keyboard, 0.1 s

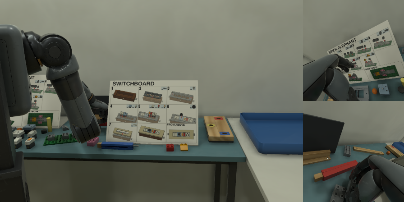R -277 471 1338, -10 98 17, 87 0 49, 26, tips 17 24 123, 25 67 124, 6 66 124, -13 41 58. L -655 243 1281, 0 100 0, 38 0 -92, 96, tips 17 13 122, 29 -106 123, 6 -107 125, -18 -107 121. Base. Camera 1286, -1 27 96, 100 3 0

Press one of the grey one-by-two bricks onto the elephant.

R> a12 r3 s11 q8 x15 thumb 0 3 -1 index 0 -1 0 middle 0 -1 -1
